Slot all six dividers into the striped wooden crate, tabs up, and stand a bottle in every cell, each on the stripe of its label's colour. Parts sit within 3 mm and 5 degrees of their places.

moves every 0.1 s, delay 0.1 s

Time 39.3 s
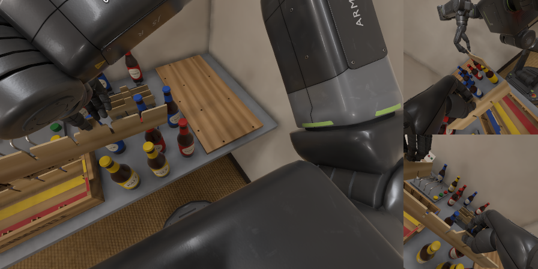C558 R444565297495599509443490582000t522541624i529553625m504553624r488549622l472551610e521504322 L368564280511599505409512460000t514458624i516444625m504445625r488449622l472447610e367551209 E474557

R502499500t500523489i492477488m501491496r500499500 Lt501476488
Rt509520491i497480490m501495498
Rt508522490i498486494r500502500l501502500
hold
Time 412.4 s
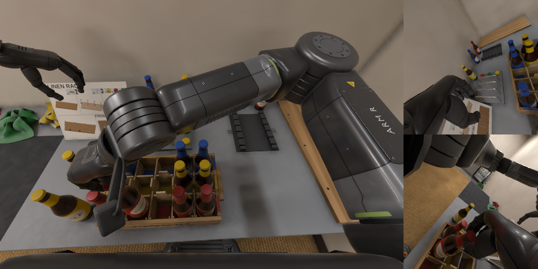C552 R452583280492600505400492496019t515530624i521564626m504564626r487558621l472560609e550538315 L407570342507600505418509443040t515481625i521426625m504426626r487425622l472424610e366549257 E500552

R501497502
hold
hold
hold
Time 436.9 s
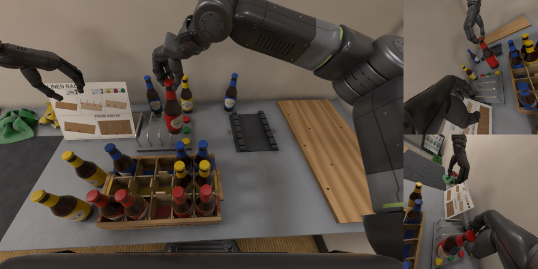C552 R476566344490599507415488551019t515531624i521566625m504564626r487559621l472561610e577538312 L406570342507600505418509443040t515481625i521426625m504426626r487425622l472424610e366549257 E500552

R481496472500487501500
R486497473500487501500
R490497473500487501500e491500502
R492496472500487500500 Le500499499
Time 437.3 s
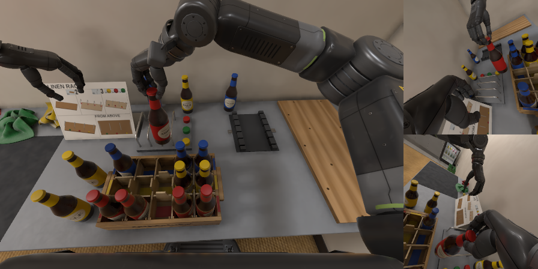C552 R468566335489599505408488537019t515531624i521566625m504564626r487559621l472561610e572540314 L406570342507600505418509443040t515481625i521426625m504426626r487425622l472424610e366549257 E500552

R494496470500486500500t499515495e494500501
R496499469500487500500
R497495468500487501500
R498497467500487500500
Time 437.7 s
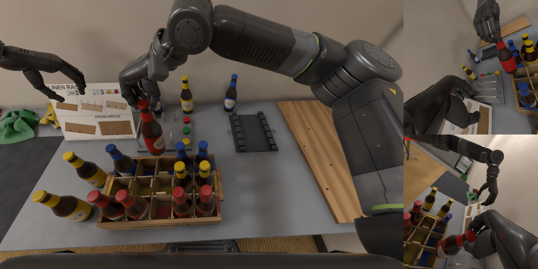C552 R464567323488599503402488517019t515531624i521566625m504564626r487559621l472561610e570541315 L406572342507600505418509443040t515481625i521426625m504426626r487425622l472424610e366549257 E500552

R498497467500487500500
R499497467500487500500
R499497467500487501500
R500497467500487501500e494501501
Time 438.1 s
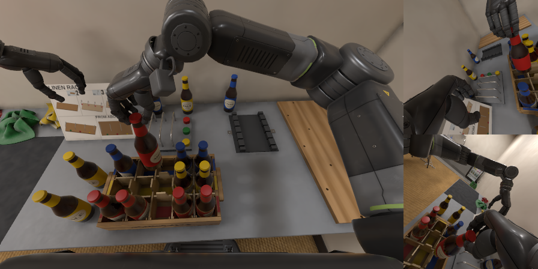C552 R463566310488599501401488500019t514531624i521566625m504564626r487559621l472561610e568543315 L406572342507600505418509443040t515481625i521426625m504426626r487425622l472424610e366549257 E500552

R502498467500487500500
R505498466500487500500
R509499464501487501500
R512500463502487502500
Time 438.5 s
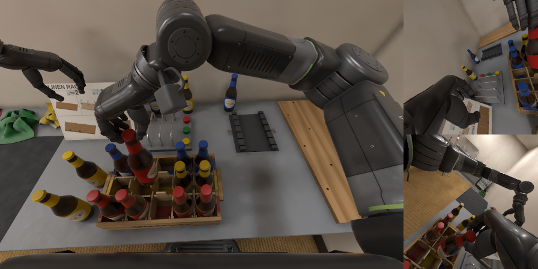C552 R463566299488599500402488484019t514531624i521566625m504564626r487559621l472561610e566543315 L406571342507600505418509443040t515481625i521426625m504426626r487425622l472424610e366549257 E500552

R515500464502487502500
R515501467502488502500
R511504477501492501500e502503500
R506507488
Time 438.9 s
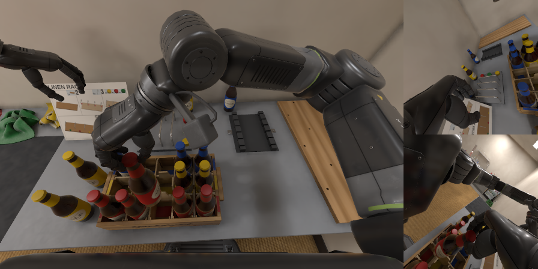C552 R468567284486599500407487465019t514531624i521566625m504564626r487559621l472561610e568546315 L406571342507600505418509443040t515481625i521426625m504426626r487425622l472424610e366549257 E500552

R502507496
R501505499t501515495m501490495
hold
hold
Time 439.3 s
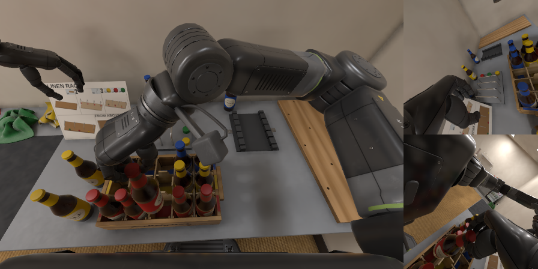C552 R469569281485599500408486462019t514531624i521566625m504564626r487559621l472561610e569546315 L406570342507600505418509443040t515481625i521426625m504426626r487425622l472424610e366549257 E500552

hold
hold
hold
hold
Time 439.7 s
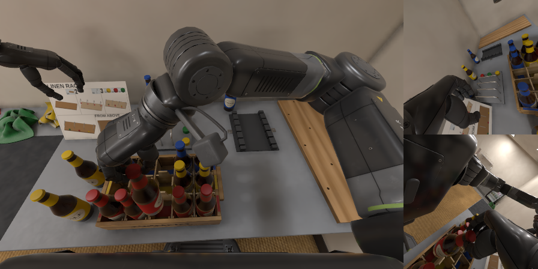C552 R469570281486599500408487462019t515531624i521566625m504564626r487559621l472561610e569547315 L406570342507600505418509443040t515481625i521426625m504426626r487425622l472424610e366549257 E500552

hold
hold
hold
R501498498501500499500
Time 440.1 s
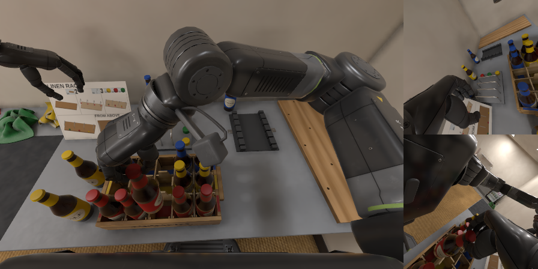C552 R469570281486599500408487462019t515531624i521566625m504564626r487559621l472561610e569547315 L406570342507600505418509443040t515481625i521426625m504426626r487425622l472424610e366549257 E500552

R502498498501500498500
R502498498501500498500
R502498498501500498500
R501498498501500498500
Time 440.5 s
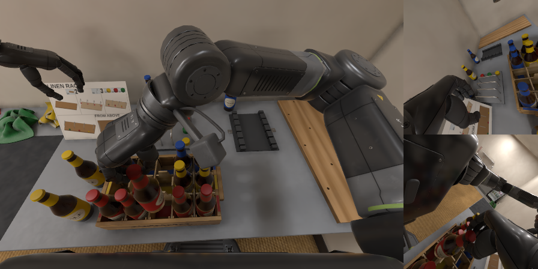C552 R469570281488599501408489462019t515531624i521566625m504564626r487559621l472561610e568545315 L406570342507600505418509443040t515481625i521426625m504426626r487425622l472424610e366549257 E500552

R501498498501500498500
R501498498
R502498498500500499500
hold
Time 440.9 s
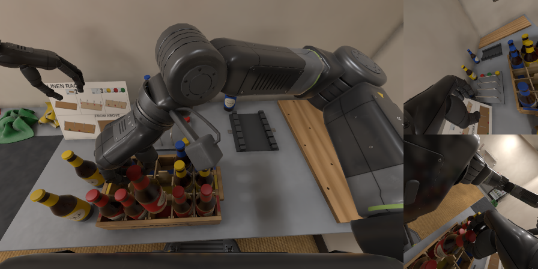C552 R469570281490600502408492462019t515531624i521566625m504564626r487559621l472561610e567544315 L406570342507600505418509443040t515481625i521426625m504426626r487425622l472424610e366549257 E500552

hold
hold
hold
hold
